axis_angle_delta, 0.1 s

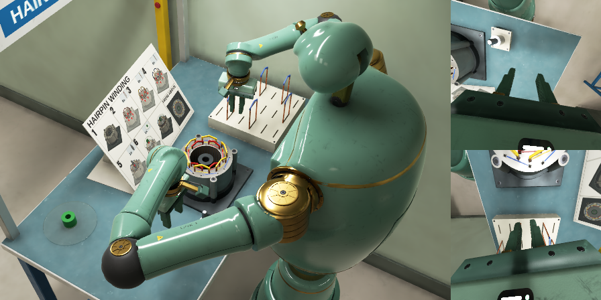R 393 -259 187, 0 0 -100, 98 21 0, 18. L 329 207 221, -1 0 -100, 0 100 0, 44. Base. Camera -148 823 1334, 31 -59 -74, -87 -49 2

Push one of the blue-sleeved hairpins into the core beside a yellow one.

right position: -1.0 -4.7 0.0; rotation: 0.00 0.00 -1.00 8.0
base: 0.0 0.0 0.0
